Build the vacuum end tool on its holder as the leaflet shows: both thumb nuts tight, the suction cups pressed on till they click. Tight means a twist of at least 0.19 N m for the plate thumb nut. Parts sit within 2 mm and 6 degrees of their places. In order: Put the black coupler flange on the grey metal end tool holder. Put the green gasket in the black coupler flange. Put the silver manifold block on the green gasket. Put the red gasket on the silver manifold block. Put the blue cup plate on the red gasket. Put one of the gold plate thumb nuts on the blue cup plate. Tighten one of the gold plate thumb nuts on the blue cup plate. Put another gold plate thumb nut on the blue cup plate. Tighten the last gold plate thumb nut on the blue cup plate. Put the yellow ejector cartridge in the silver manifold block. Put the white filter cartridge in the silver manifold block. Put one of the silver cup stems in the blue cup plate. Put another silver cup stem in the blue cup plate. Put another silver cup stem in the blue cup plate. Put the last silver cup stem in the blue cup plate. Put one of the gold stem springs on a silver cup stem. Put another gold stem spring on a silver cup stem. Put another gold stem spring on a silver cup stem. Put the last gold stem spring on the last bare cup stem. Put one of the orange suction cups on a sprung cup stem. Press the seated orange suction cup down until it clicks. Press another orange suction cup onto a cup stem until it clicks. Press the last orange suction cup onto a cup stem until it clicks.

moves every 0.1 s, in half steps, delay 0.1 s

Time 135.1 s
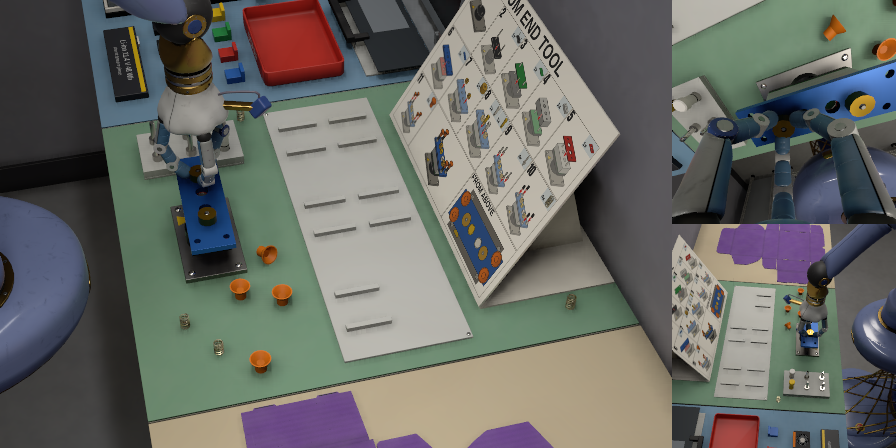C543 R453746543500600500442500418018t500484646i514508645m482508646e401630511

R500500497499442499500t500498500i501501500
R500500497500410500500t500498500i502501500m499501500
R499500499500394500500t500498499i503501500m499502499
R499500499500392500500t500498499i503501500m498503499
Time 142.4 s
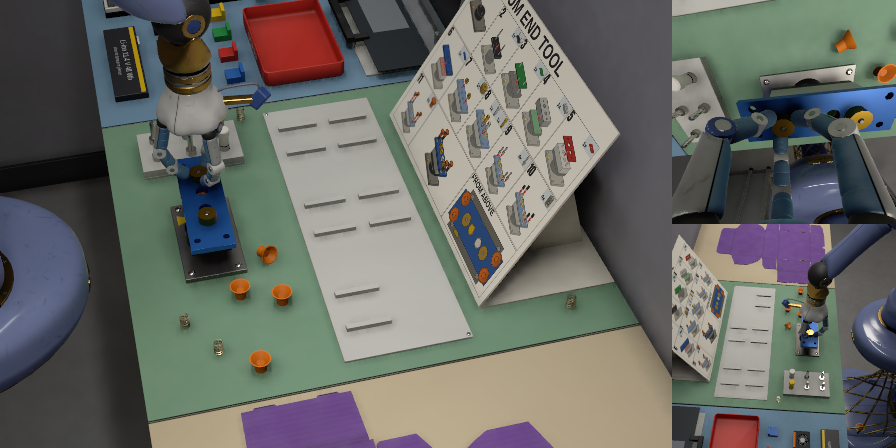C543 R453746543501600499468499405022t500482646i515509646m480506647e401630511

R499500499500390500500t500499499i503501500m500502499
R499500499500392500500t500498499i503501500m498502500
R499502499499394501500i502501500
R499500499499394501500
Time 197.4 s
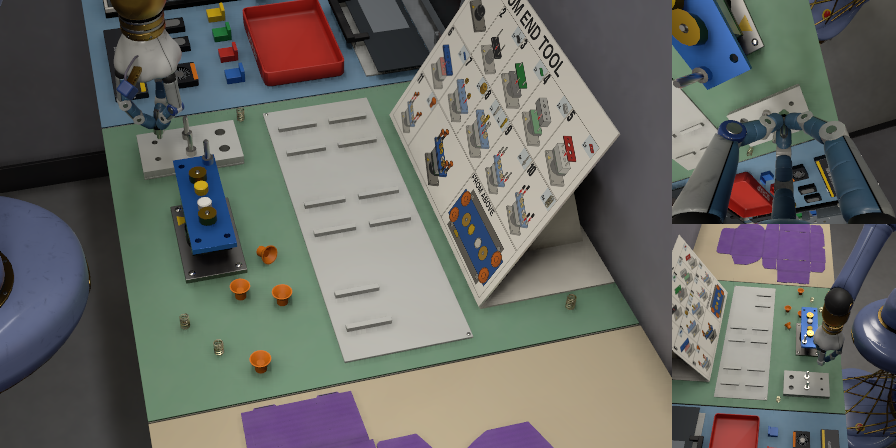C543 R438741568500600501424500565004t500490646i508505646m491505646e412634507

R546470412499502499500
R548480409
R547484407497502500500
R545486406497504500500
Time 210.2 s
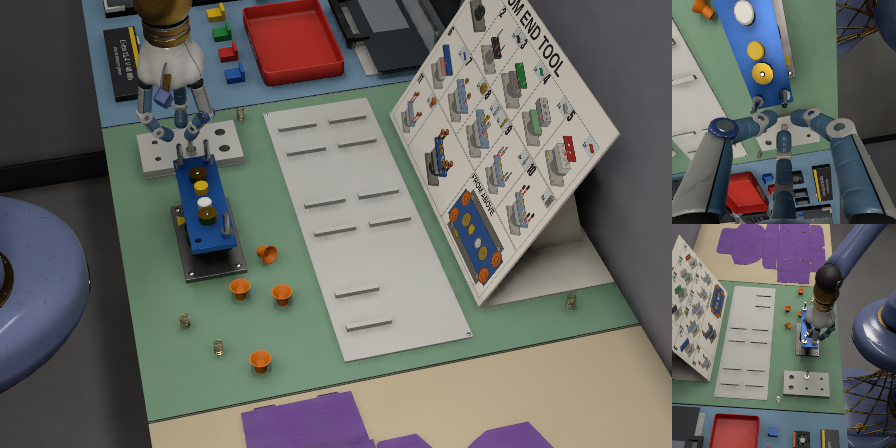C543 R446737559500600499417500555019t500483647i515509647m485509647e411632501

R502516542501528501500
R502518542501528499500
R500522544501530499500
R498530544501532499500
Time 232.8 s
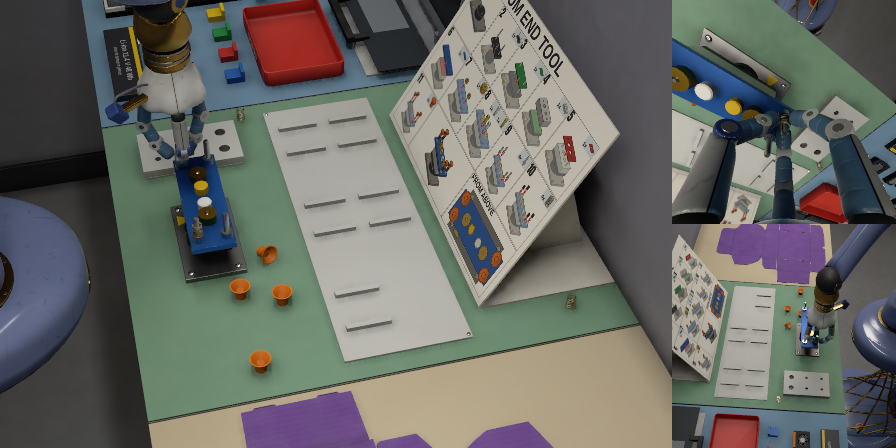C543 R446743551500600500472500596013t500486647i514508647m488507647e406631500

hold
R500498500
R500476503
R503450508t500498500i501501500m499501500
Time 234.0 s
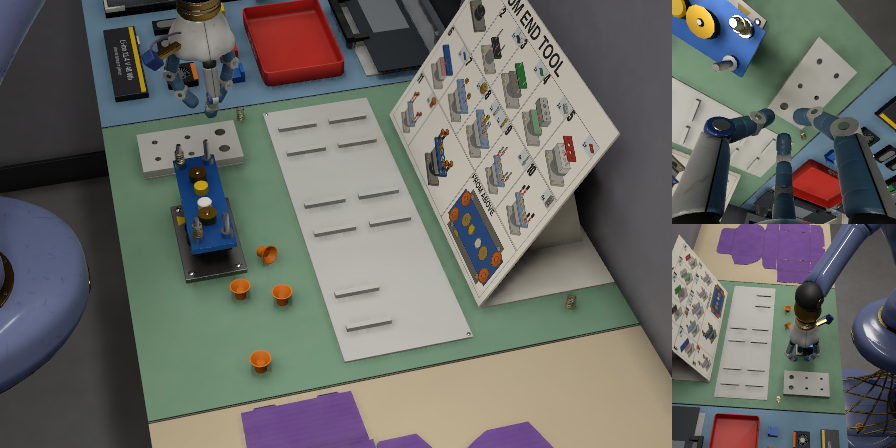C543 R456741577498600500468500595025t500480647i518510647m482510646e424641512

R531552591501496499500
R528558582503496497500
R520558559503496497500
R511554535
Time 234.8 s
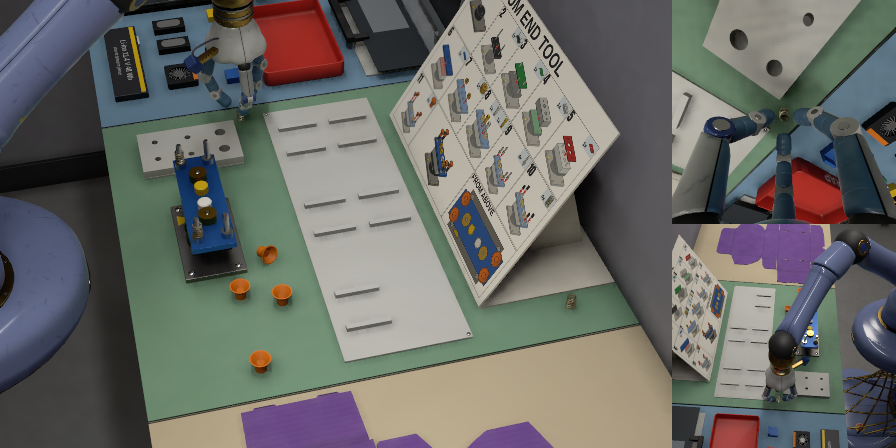C543 R464760602499600500464499593025t500480647i518510647m482510646e437662533

R501510501499498499500
R501520501
R500524500
R499522499
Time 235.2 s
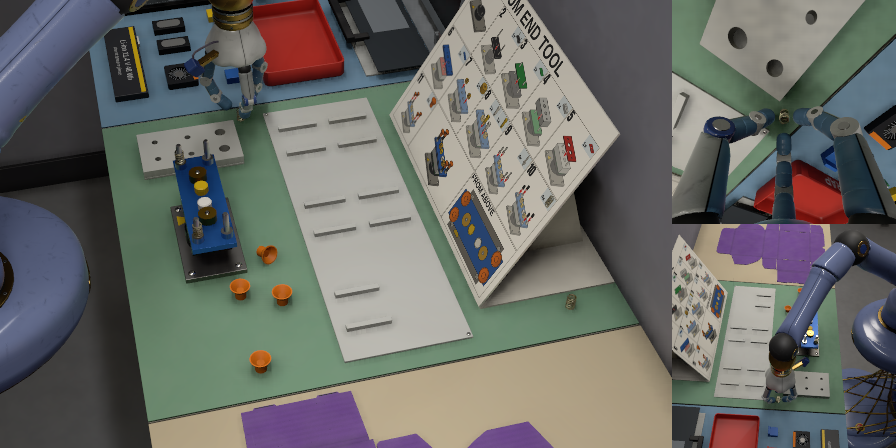C543 R464763602500600500463500593025t500480647i518510647m482510646e438664534

R500512500
hold
hold
Rt500505500i495497500m504498500
hold
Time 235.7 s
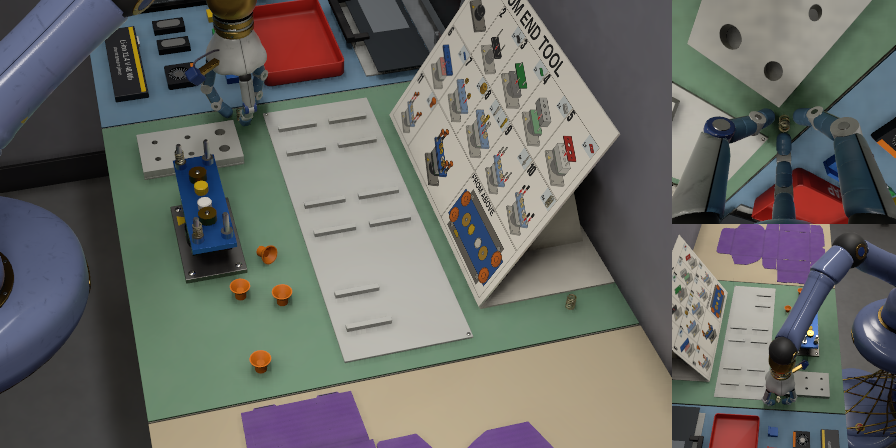C543 R464765602500600500463500593025t500480647i518510647m482510646e438665535

Rt500505500i495497500
Rt500505500i495497500m504498500
Rt500505500i495497500m504498500
Rt500505500i495497500m504498500
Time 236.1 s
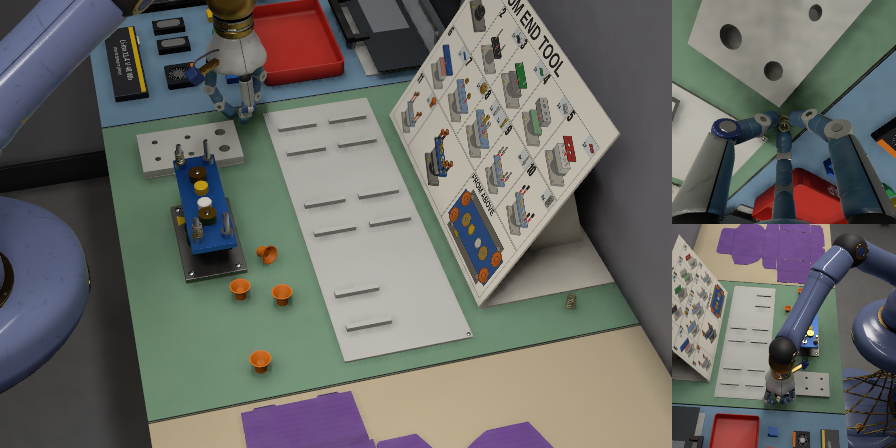C543 R464765602500600500463500593014t500486647i512507647m486508646e438665535

Rt500501500m502499500
Rt500503498i495497497m504497498
Rt500504497i495497496m504497497
hold
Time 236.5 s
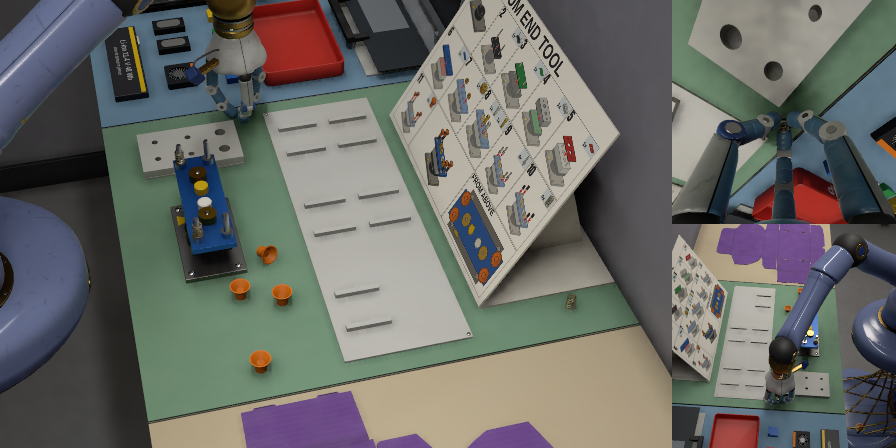C543 R464765602500600500463500593010t500488647i510506648m487507647e438665535

Rm504498498
Rt500503499
Ri497498498
R498486496500496500500
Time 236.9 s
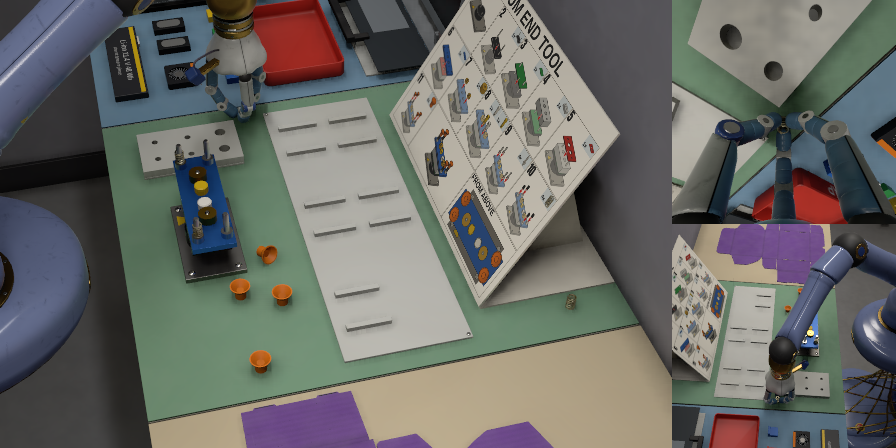C543 R464765602500600500463500593009t500488646i509506646m487507646e438665535

R498466490500490500500
R495450476500480500500
R490446455500470500500
R489448438500466500500
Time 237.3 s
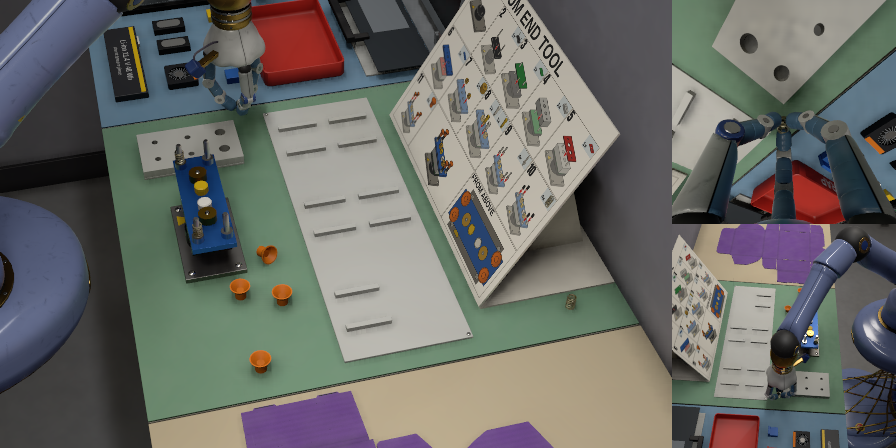C543 R463758599500600500455500590009t500488647i510506646m488507646e437660531

R490450431499464501500e490456431
R490454431499462501500
R488458430500462503500
R487460428499464501500
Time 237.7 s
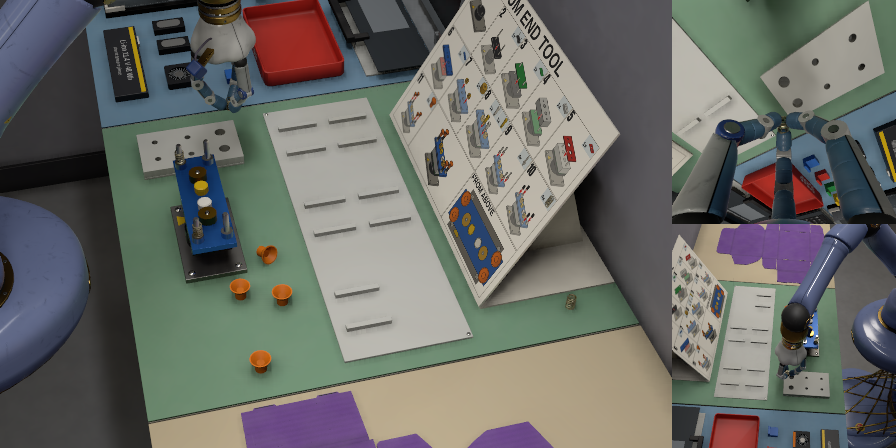C543 R461747585501600500433500574009t500488647i510506646m488507646e433649516

R487460428499464501500
R487460428499462501500
R490460425499462501500
R491464427499466501500
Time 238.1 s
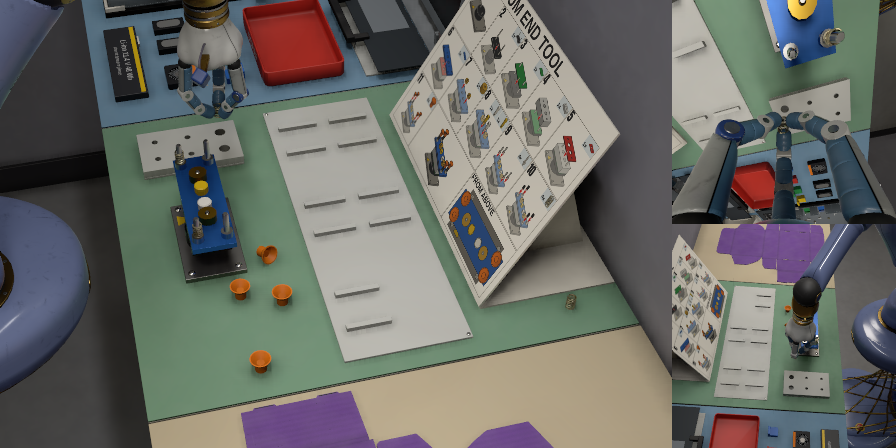C543 R458738569501600500415500552009t500488647i510506646m488507646e425640502

R491470432499468501500
R492488447499476501500
R494510468
R499518486499498501500i498497499
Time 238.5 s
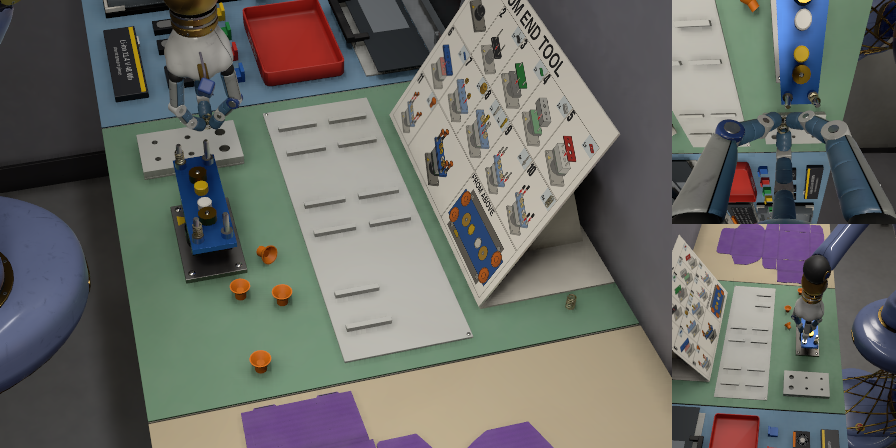C543 R456733554501600500405500530009t500488647i510506646m488507646e415635492

hold
R500502500499500501500
hold
hold
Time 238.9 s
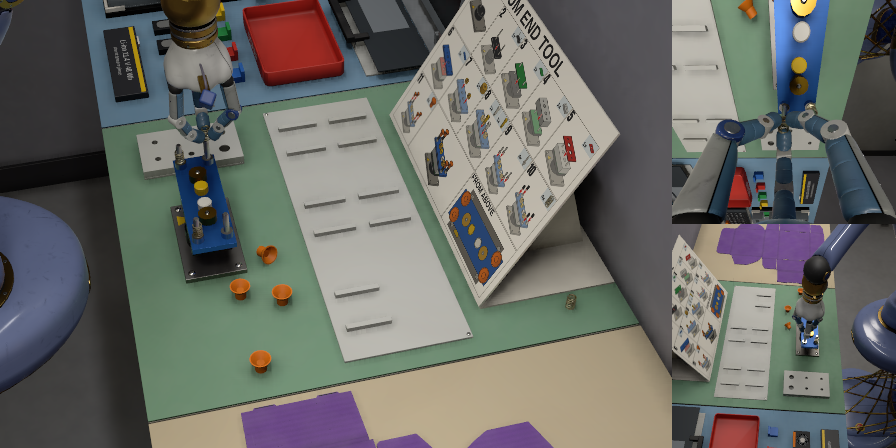C543 R456735553500600500405500530009t500488647i510504647m488507646e416635492

R499500499i496500499m504497498
R497502500
R499508501
R501510501
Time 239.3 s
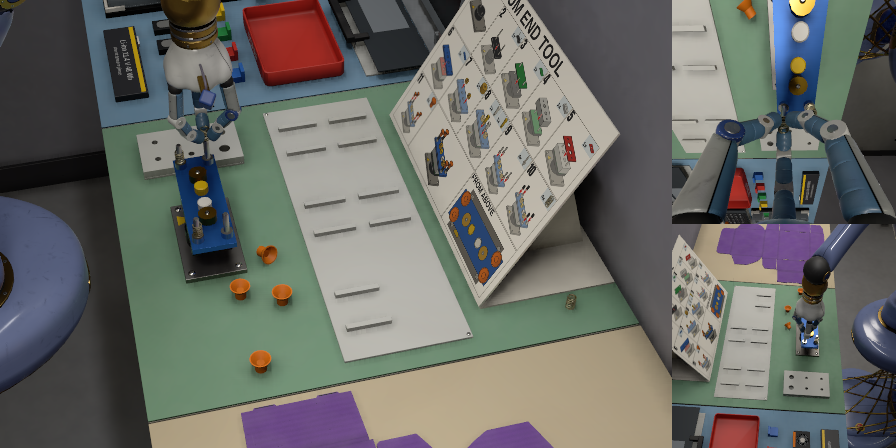C543 R455735553499600499405500530008t500488647i510505647m488507646e416635492

R501506501501500501500
R500502500
hold
hold
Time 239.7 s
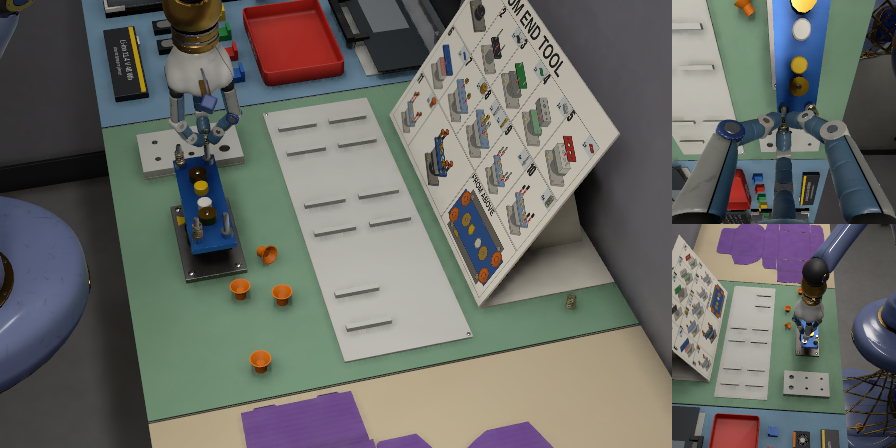C543 R455737553499600500405499530008t500488647i510505647m487507646e418636492

R500510500
R499522501
R499530501
R500528500i498499499m504498498
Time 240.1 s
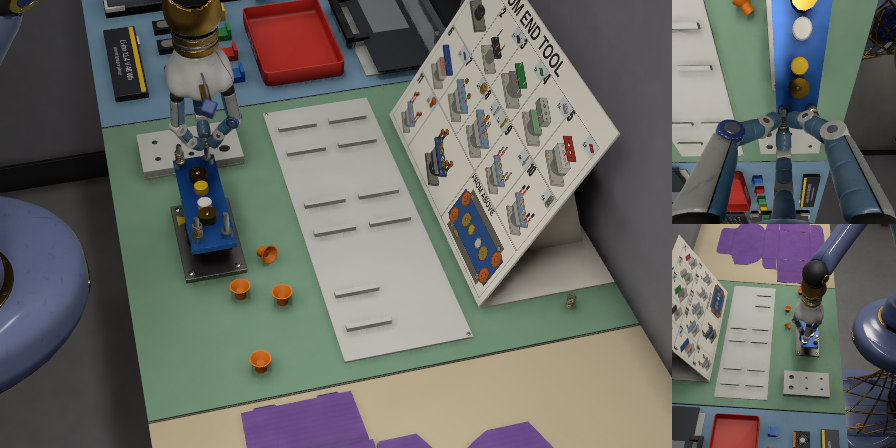C543 R455740553499600500405499530008t500488647i510505647m487507646e420637493

R500514500t500501500i499500500m501499500
Rt500499500i501500500m499500500
Rt500498500i501501500m499501500
Rt500498500i502501500m498501500
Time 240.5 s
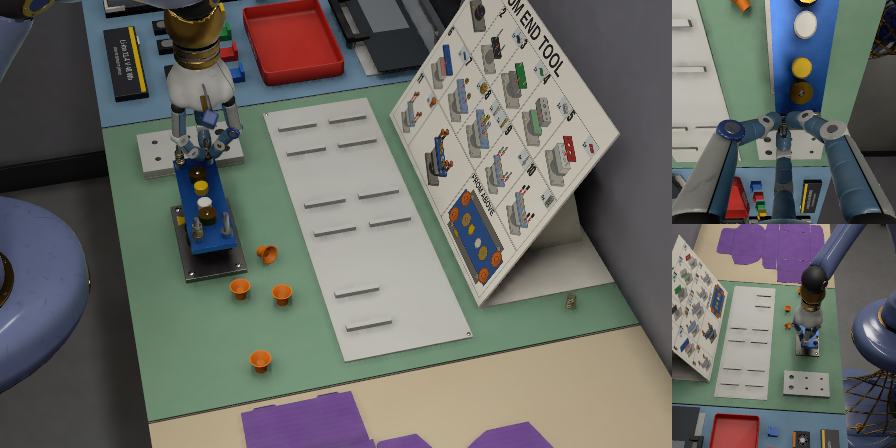C543 R455743553499600500405499530010t500488647i510505647m487507647e421638493

Rt500497500i502502500m498501500
Rt500495500i505503500m496502500
Rm498501500
Ri504502500m499501500
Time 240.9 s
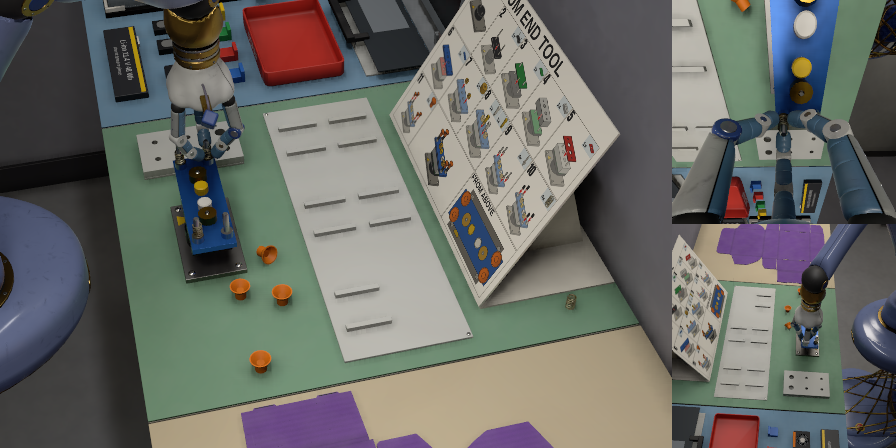C543 R455743553499600500405499530016t500484647i513507647m484508647e421638493

R500494500
R500474500i501501500
R499454499
R499446499
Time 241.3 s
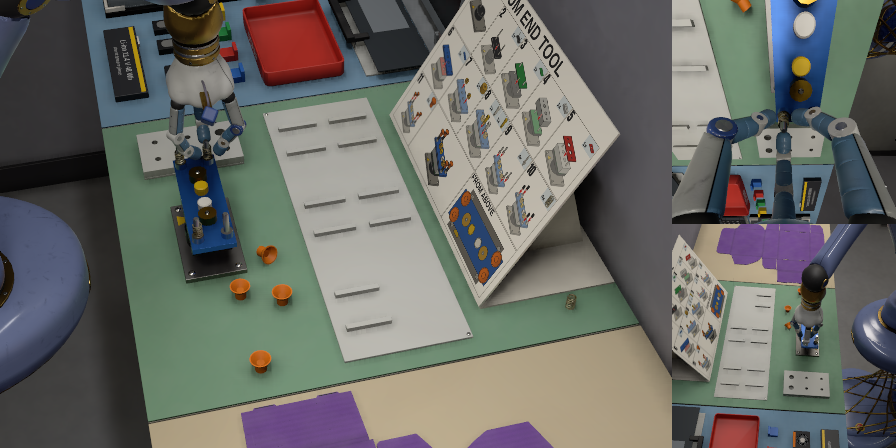C543 R455741553499600500405499530021t500482647i516509647m483509647e420637492

R500448500
R501470501
hold
hold
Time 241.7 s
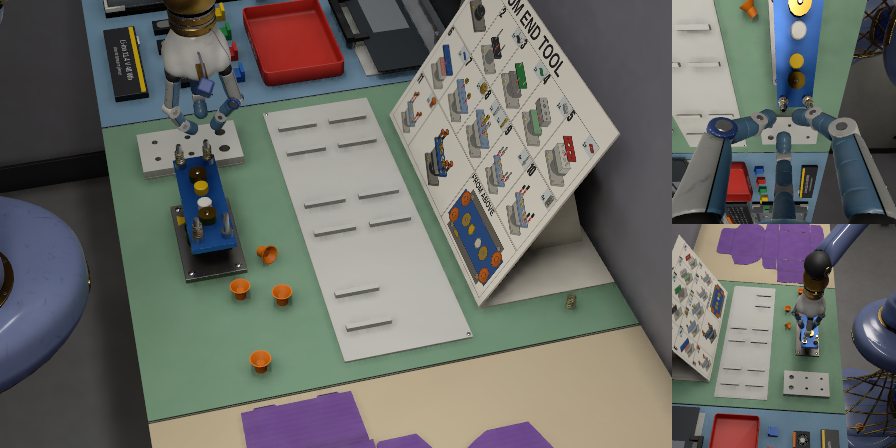C543 R455731553499600500405499530021t500482647i516509647m483509647e414634492

hold
B501499500
B507492500
B517481500
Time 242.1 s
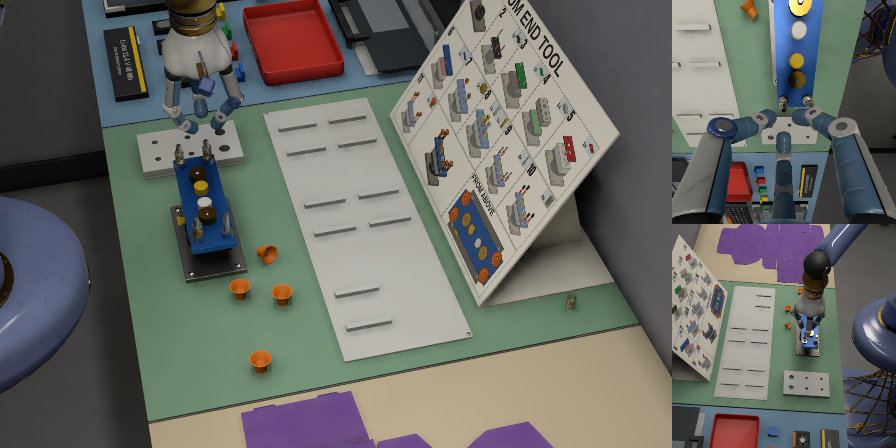C543 R456731553499600500405499530021t500482647i516509647m483509647e416634491

B525471500
R503500497 B529465500
B529466501
B524473501
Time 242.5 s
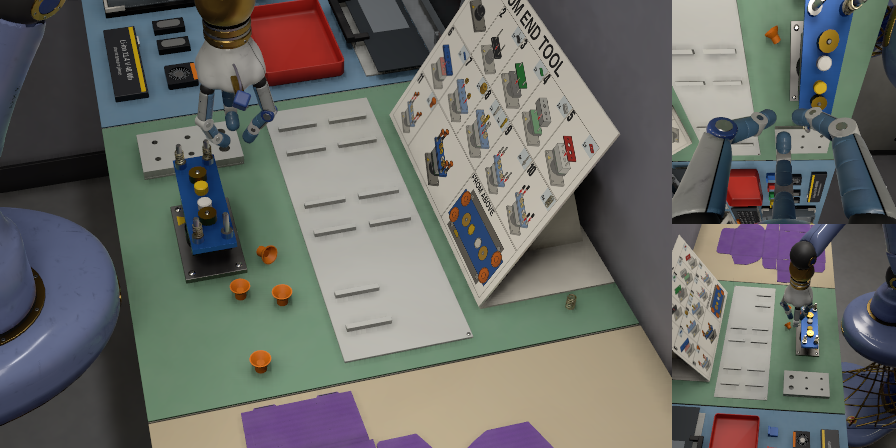C543 R468731545499600500405499530021t500482647i516509647m483509647e427634483

B514483500
hold
hold
hold
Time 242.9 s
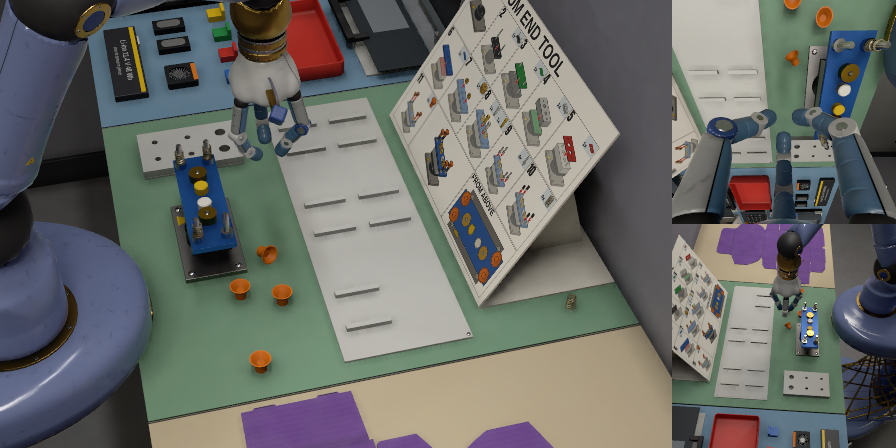C543 R477731539499600500405499530021t500482647i516509647m483509647e436634478

hold
hold
hold
hold
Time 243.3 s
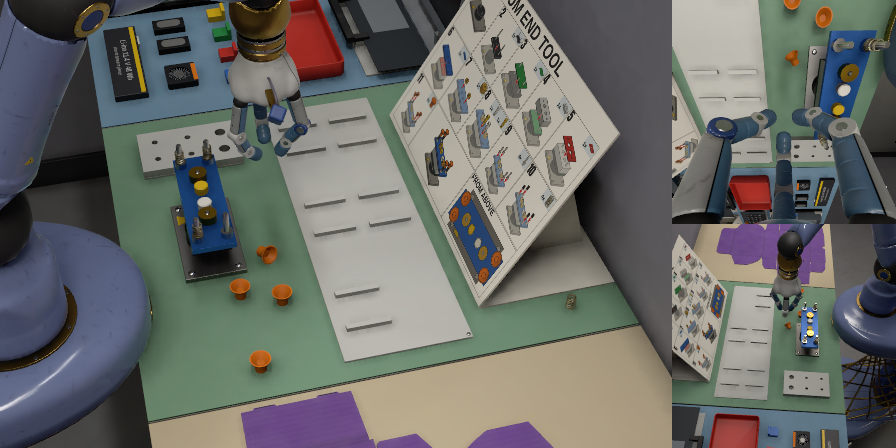C543 R477731539499600500405499530021t500482647i516509647m483509647e436634478

hold
R518494489503506500500
R539492479506514497500
R558502464510522495500
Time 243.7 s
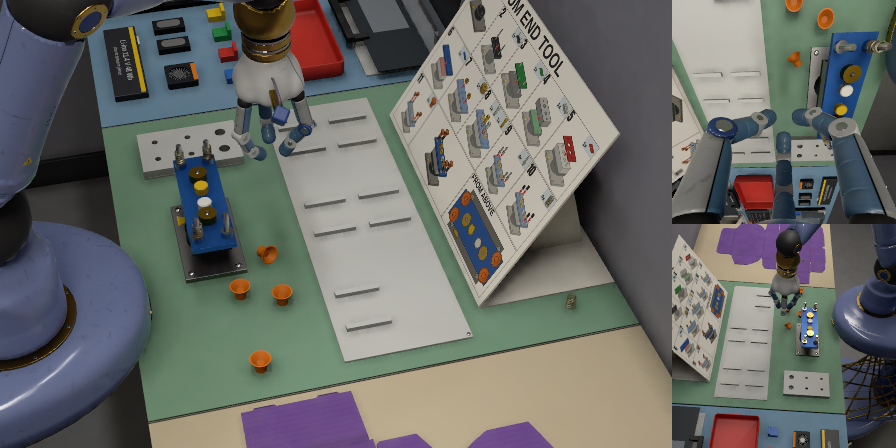C543 R480730538499600501406499533021t500482647i516509647m483509647e436634477

R573514453513530495500
R575518444513532495500
R571518440513532495500
R568518438514532497500
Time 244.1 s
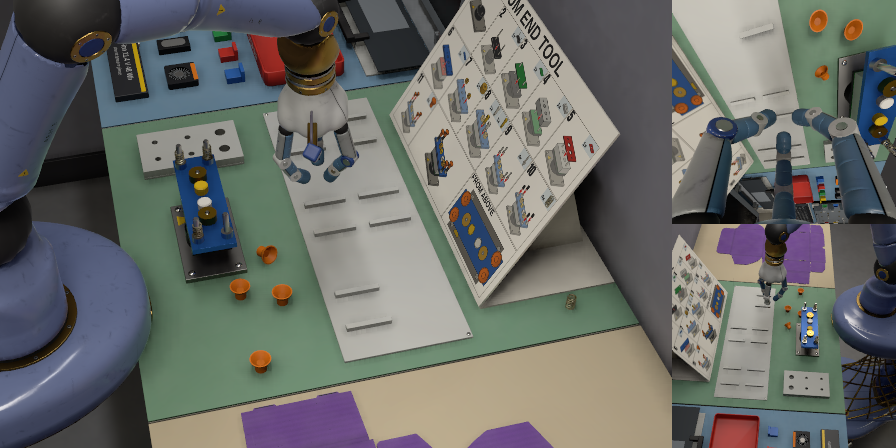C543 R495733527503599510415498553021t500482647i516509647m483509647e438636471

R568520435514532497500
R566520433514530497500
R564520431515530498500
R562518429514532499500
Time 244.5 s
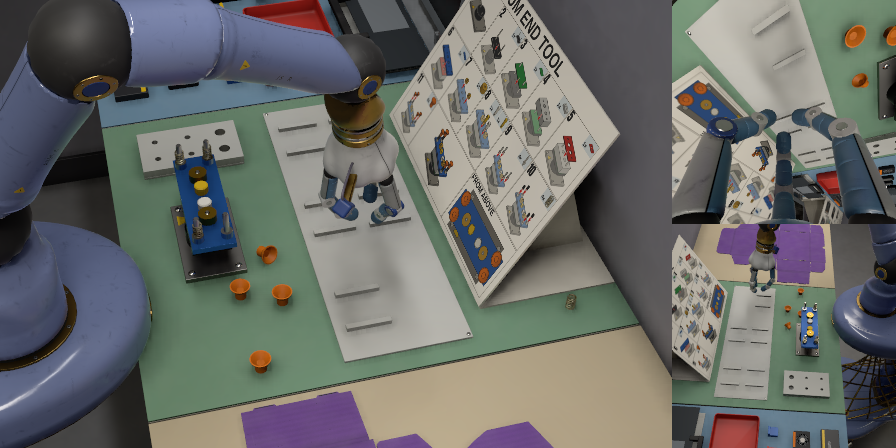C543 R511737513508598520430492571021t500482647i516509647m483509647e442640463

R565518429514532499500
R565520435516530501500
R568522438517530502500
R573524444517530502500
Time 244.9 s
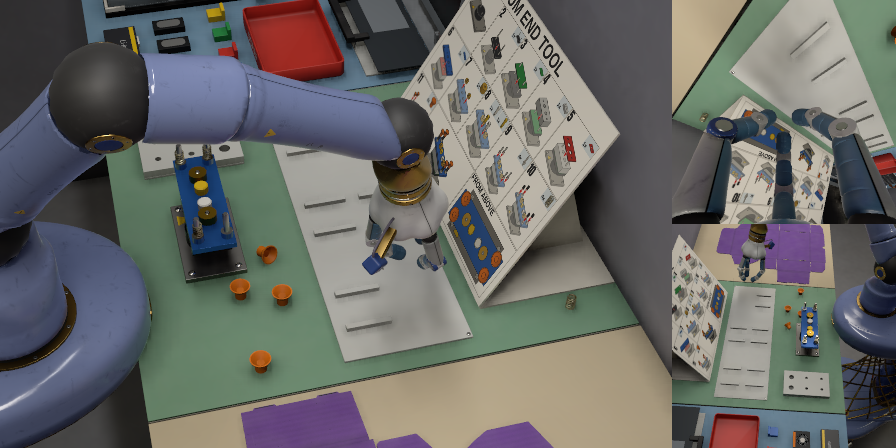C543 R527742496513594530452479585021t500482647i516509647m483509647e449650450

R577522454516530501500
R582520470514526502500
R590518485513520501500
R593520502507512501500
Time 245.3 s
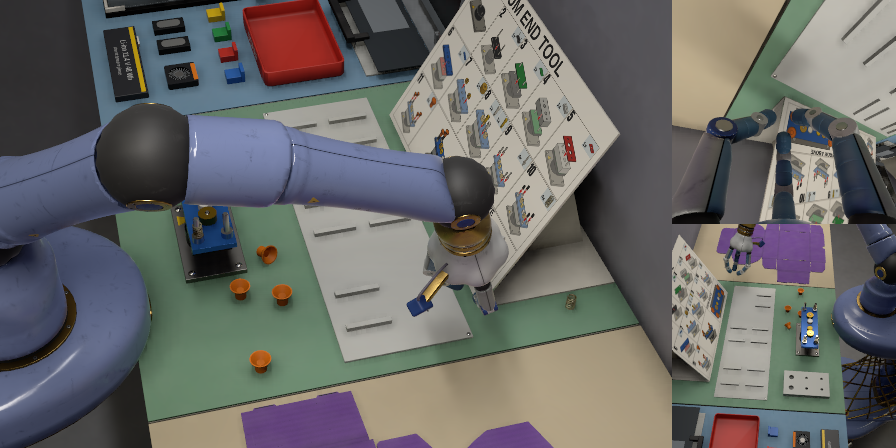C543 R546747488518591538469468590021t500482647i516509647m483509647e460663447

R594522516
R595526530500502497500
R588528534
R566532528
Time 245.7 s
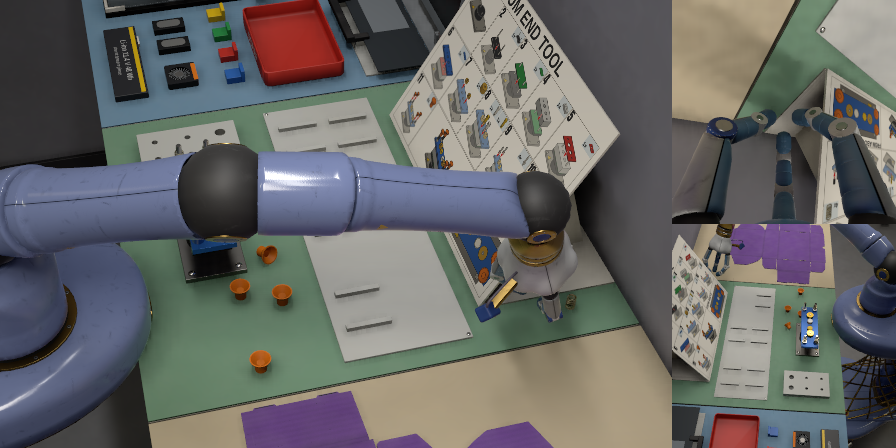C543 R564752492518590539472467590021t500482647i516509647m483509647e472677454

R540534518
R519520509
hold
hold
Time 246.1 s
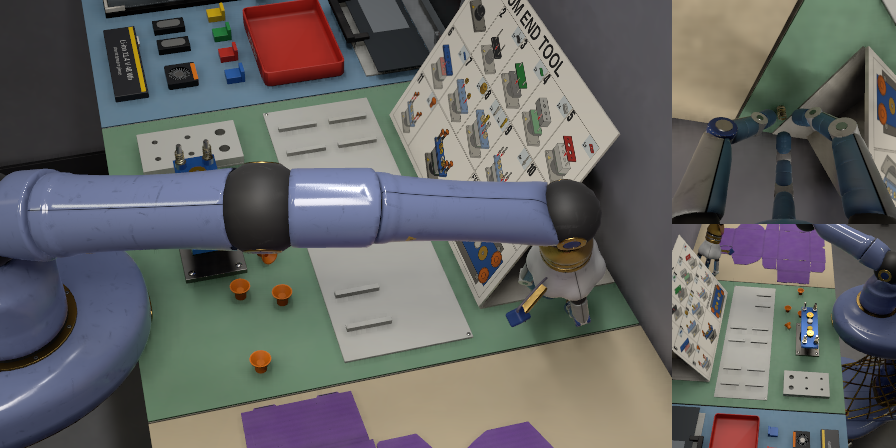C543 R572758495518590539472467590021t500482647i516509647m483509647e480690463

hold
R509502511496500499500
R514508521491500498500
R515510522491502498500
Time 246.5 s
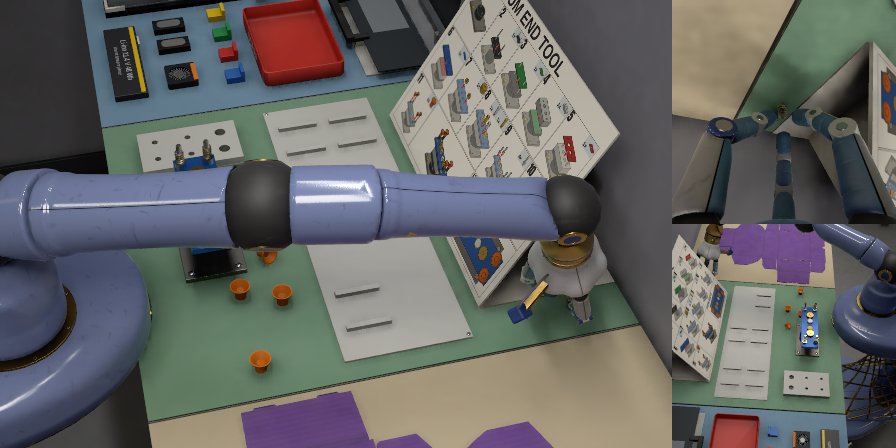C543 R573758497519591537471469591021t500482647i516509647m483509647e480691465

R514510518493502496500
R509514511
R504518504
hold
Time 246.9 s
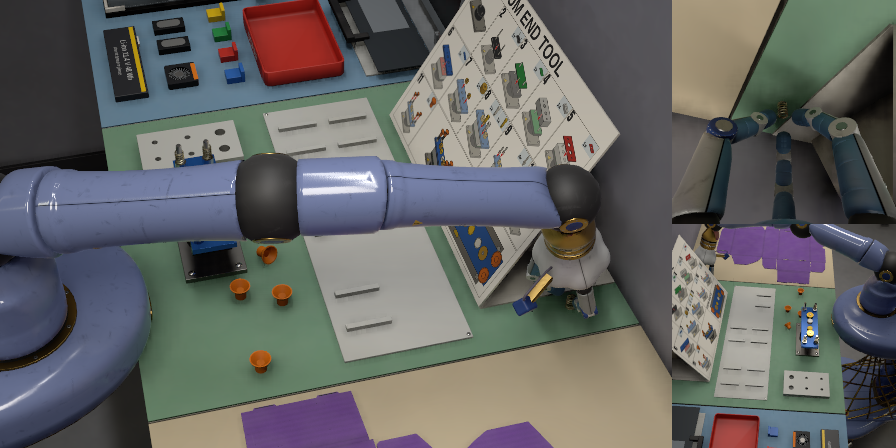C543 R576761500521592533472474592021t500482647i516509647m483509647e482693470

R500502500
hold
hold
R497506500
R497512500
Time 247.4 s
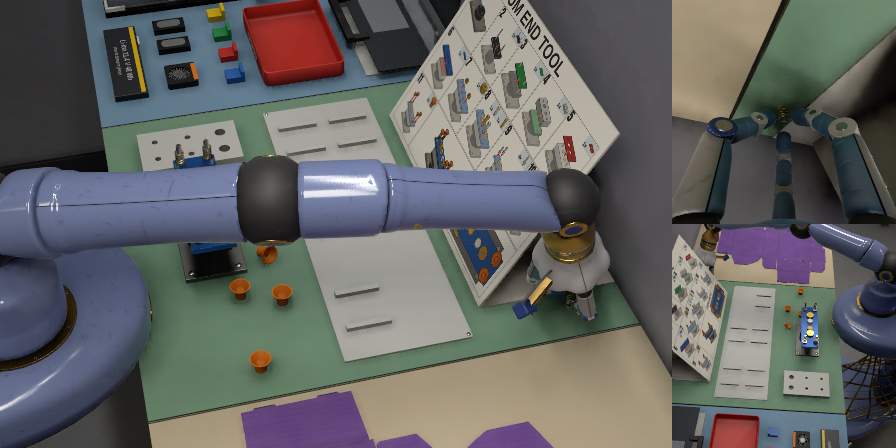C543 R576762500521592533472474592021t500482647i516509647m483509647e482694470

R499514499
R500512500
R500508500
hold
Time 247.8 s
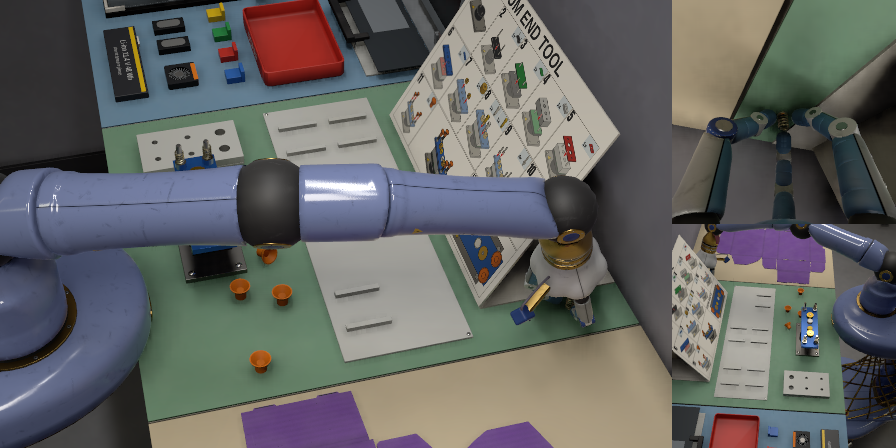C543 R576765500521592533472474592021t500482647i516509647m483509647e482695470

Rt500502500i497498500m503499500
Rt500504501i495497500m505498500
Ri495497500m505497500
Rt500505500i495497499m505497499
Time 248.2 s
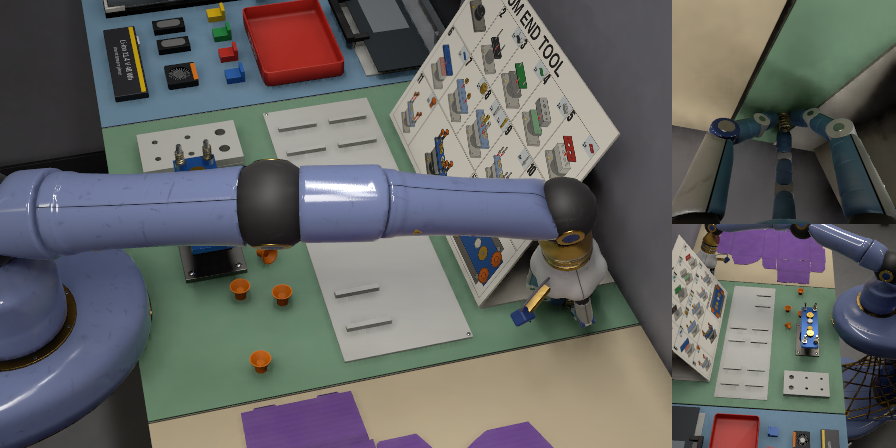C543 R576765499521592532472474592013t500486647i513507647m487508647e482695470

Rt500505500i494497500m505497500
Rt500502499i498499499m502499499
Rt500503498i495497497m505497497
hold
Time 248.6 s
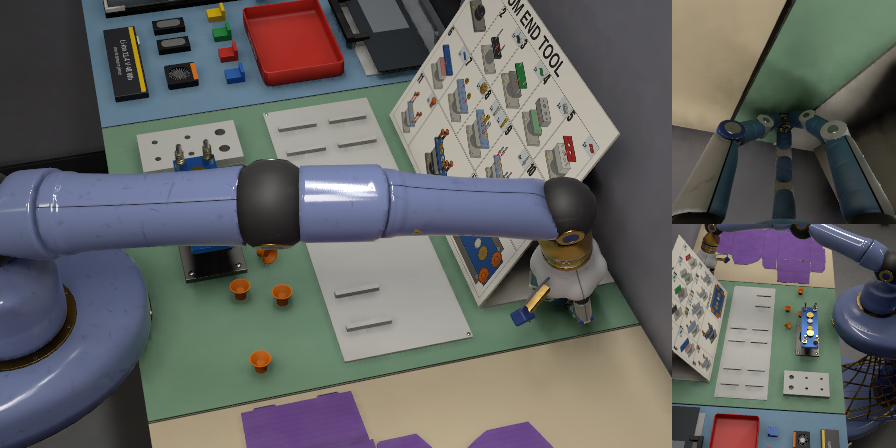C543 R576765499521592532472474592010t500488647i511506647m488507647e482695470

hold
Ri496498498
hold
hold
R499494499
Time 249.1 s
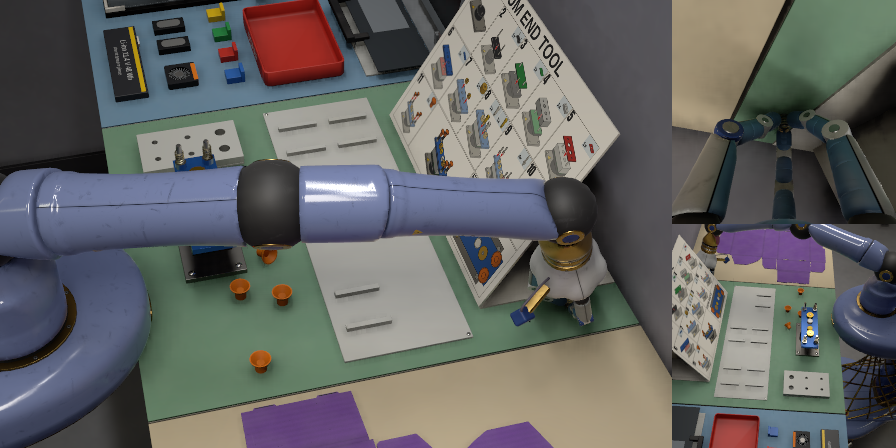C543 R576765500521592533472474592009t500488646i511506647m489506646e482695470

R498486496
R497478489
R494474483
R491472481
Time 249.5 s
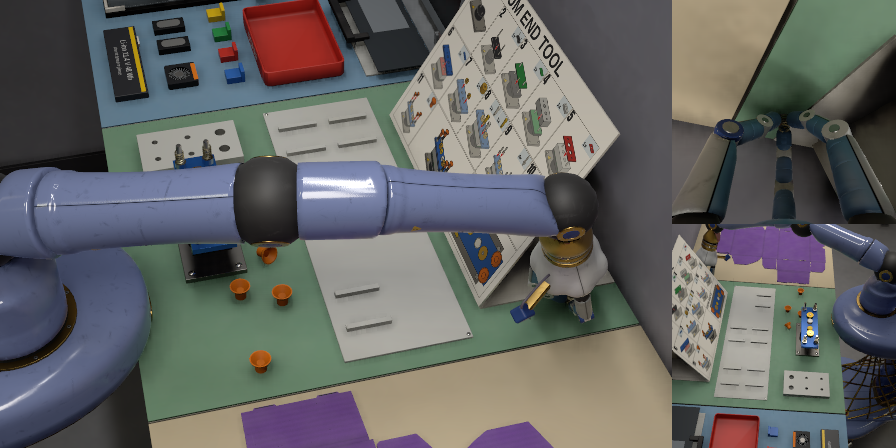C543 R575762498521592533472474592009t500488646i511506647m489506646e482693469

R489474485
R495484490
hold
R500500500499500501500
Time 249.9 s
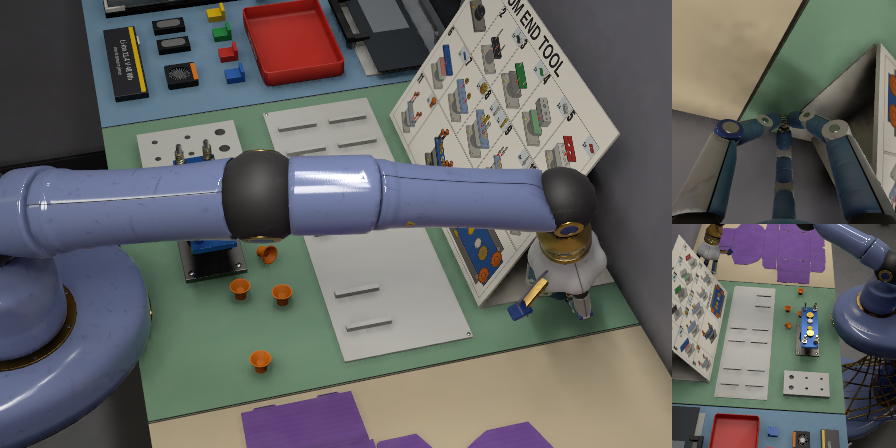C543 R574758495521592533472474592009t500488646i511506647m489506646e480688465

hold
hold
R490478496
R474456493
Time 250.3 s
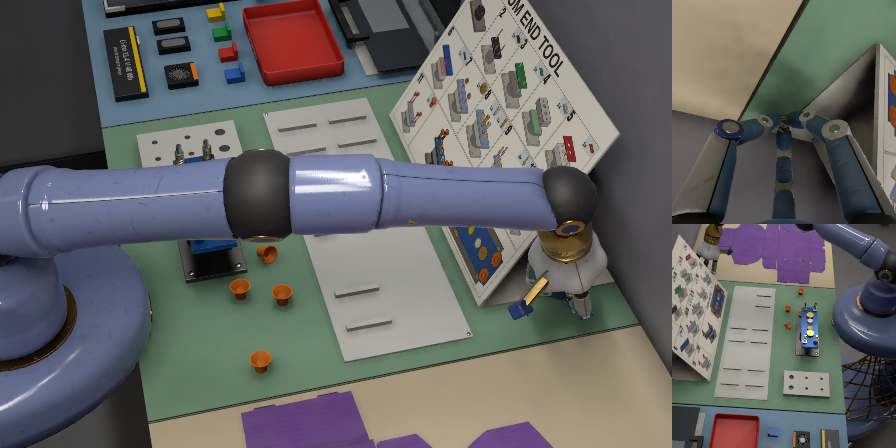C543 R573757495521592532472474592009t500488646i511506647m489506646e480689466

R446450485
R418458479e438406438
R401466480501500501500
R396472486
